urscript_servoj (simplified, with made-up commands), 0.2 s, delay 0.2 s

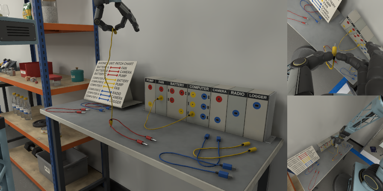R joints 40 8 0 139 -138 -19 170, 472 -266 459, 38 -3 -92, 34 -92 17, 6, tips 0 -18 159, 30 95 177, 0 11 161, -30 94 176. Torso joints 796. Base. Camera -469 -713 412, 92 31 -24, 32 -95 -1
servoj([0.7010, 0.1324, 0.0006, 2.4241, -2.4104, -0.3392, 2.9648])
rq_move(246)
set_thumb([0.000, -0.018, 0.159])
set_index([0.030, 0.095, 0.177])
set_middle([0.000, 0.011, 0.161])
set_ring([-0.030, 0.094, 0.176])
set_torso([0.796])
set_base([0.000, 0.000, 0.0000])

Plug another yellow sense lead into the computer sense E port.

servoj([0.5166, 0.1239, -0.1873, 2.4146, -2.4244, -0.3577, 3.0160])
rq_move(255)
set_thumb([0.000, -0.007, 0.152])
set_index([0.030, 0.088, 0.179])
set_middle([0.000, -0.006, 0.150])
set_ring([-0.030, 0.089, 0.179])
set_base([0.000, 0.000, 0.0003])
